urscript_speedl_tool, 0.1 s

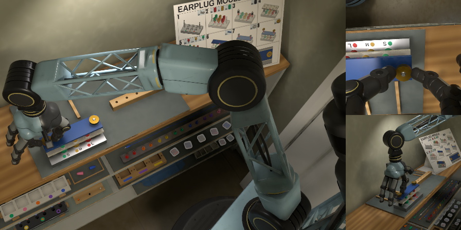R -243 999 472, 0 100 0, -90 0 -43, 23, tips 0 -24 176, 30 95 176, 0 22 177, -30 95 176. Camera 1108, 11 86 50, 99 -12 0

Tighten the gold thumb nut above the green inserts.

speedl(in_tool([0.000, 0.000, 0.000, 0.00, 0.00, 0.00]), a=5)
rq_move(237)
set_thumb([0.000, -0.040, 0.010])
set_index([0.000, 0.000, 0.000])
set_middle([0.000, 0.056, 0.016])
set_ring([0.000, 0.000, 0.000])
